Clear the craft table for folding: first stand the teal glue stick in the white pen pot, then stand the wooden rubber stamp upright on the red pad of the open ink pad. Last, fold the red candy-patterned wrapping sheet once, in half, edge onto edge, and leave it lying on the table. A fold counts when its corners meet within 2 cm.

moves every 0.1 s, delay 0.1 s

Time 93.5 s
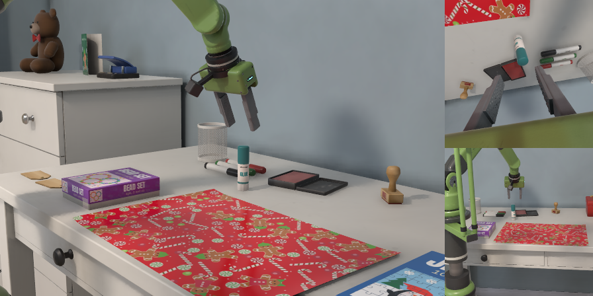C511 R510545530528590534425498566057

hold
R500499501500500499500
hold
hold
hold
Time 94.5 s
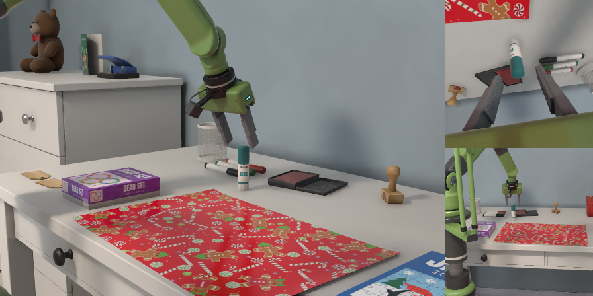C511 R510555533529589535423500564055

R504513505
R502506502
R501502501
hold
R500499500500500500460
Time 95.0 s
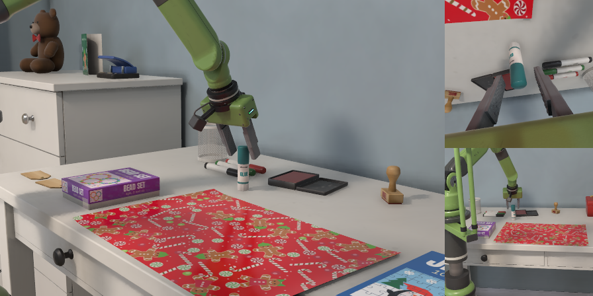C511 R511561534529589535423500564053

R500499500500500500460
R500500500500500500460
hold
R500500500500500500460
R500500500500500500469
hold
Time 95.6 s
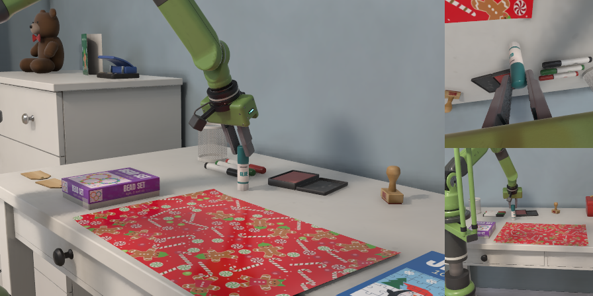C511 R511560534529589535423500564025

hold
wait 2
R510482501499498498500
R521466501497495495500
R533463497493493492500
R537478493490492489500
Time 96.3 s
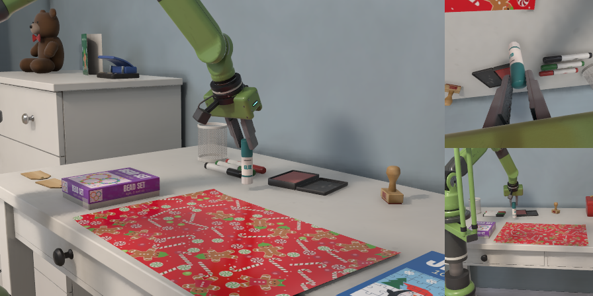C511 R515555534531589534422503562024

R540491491488492487500
R540498492488492486500
R540502493487492485500
R539504494488492485500
R539505496489492485500
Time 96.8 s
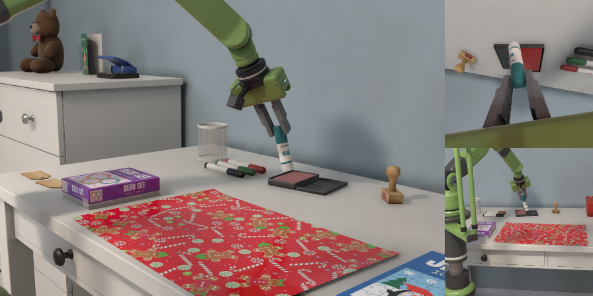C511 R533549531544587523417529548024

R539506497489492485500
R537507498490491484500
R535508499490491484500
R533509500490490484500
R531510503491490485500
